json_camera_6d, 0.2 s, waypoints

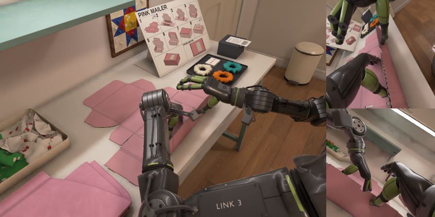R 91 -30 797, -73 31 61, -59 -74 -33, 96, tips 15 -10 122, 21 106 124, 4 106 125, -13 107 122, -28 104 102. L 37 72 822, 0 75 66, -40 61 -69, 96, tips 16 9 123, 21 -106 124, 4 -106 126, -12 -106 122, -28 -104 102. Base. Camera 596, 0 -77 -64
{"right": {"position": [0.091, -0.030, 0.797], "rotation": [-0.352, 0.597, -0.721, -0.590, -0.739, -0.325], "gripper": 0.096, "thumb": [0.015, -0.010, 0.122], "index": [0.021, 0.106, 0.124], "middle": [0.004, 0.106, 0.125], "ring": [-0.013, 0.107, 0.122], "little": [-0.028, 0.104, 0.102]}, "left": {"position": [0.037, 0.072, 0.822], "rotation": [0.916, 0.263, -0.303, -0.401, 0.605, -0.687], "gripper": 0.096, "thumb": [0.016, 0.009, 0.123], "index": [0.021, -0.106, 0.124], "middle": [0.004, -0.106, 0.126], "ring": [-0.012, -0.106, 0.122], "little": [-0.028, -0.104, 0.102]}, "base": [0.000, 0.000, 0.000]}

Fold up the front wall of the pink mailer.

{"right": {"position": [0.104, -0.020, 0.794], "rotation": [-0.353, 0.597, -0.720, -0.588, -0.741, -0.325], "gripper": 0.096, "thumb": [0.015, -0.008, 0.123], "index": [0.021, 0.106, 0.124], "middle": [0.004, 0.106, 0.125], "ring": [-0.013, 0.107, 0.122], "little": [-0.028, 0.104, 0.102]}, "left": {"position": [0.038, 0.079, 0.825], "rotation": [0.914, 0.260, -0.310, -0.405, 0.598, -0.692], "gripper": 0.096, "thumb": [0.016, 0.008, 0.123], "index": [0.021, -0.106, 0.124], "middle": [0.005, -0.104, 0.126], "ring": [-0.012, -0.107, 0.122], "little": [-0.028, -0.104, 0.102]}, "base": [0.000, 0.000, 0.000]}
